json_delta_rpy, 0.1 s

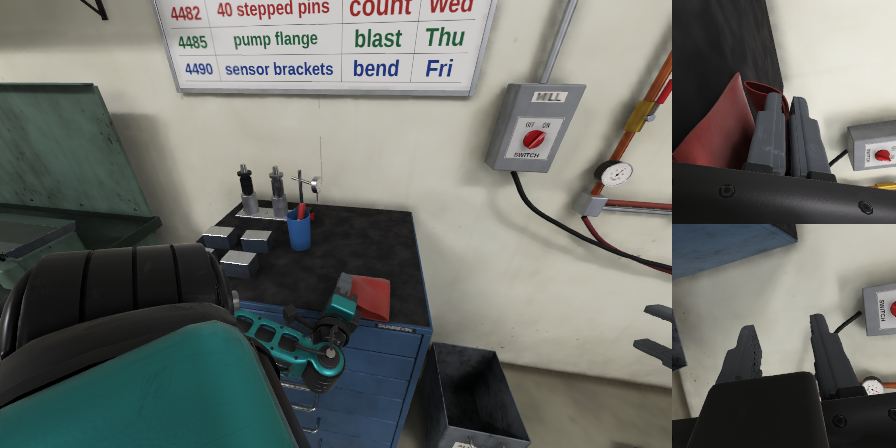R 567 1 173, 33 89 -31, 24 24 94, 42. L 359 419 48, 73 69 -3, 27 -25 93, 7. Camera 92 74 468, 49 70 -51, 82 -57 0

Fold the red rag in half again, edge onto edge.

{"left": {"position": {"x": -0.8, "y": 1.2, "z": -3.9}, "rotation": {"roll": -0.5, "pitch": -0.6, "yaw": -0.1}, "grip": 0.05}}
